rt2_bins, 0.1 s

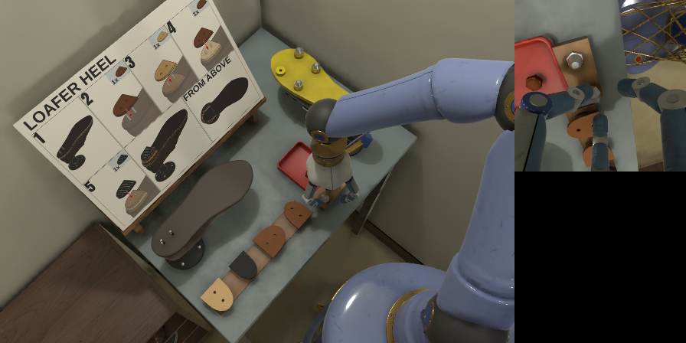R 371 -104 62, -17 4 -99, -72 68 15, 35, tips 0 -17 146, 25 14 147, -26 15 147. Base. Camera 206 227 1008, 30 -26 -92, -74 -68 -5

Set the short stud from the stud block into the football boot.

0 129 128 128 126 135 125 192 128 128 128 128 128 128 128 128 128 128 128 128
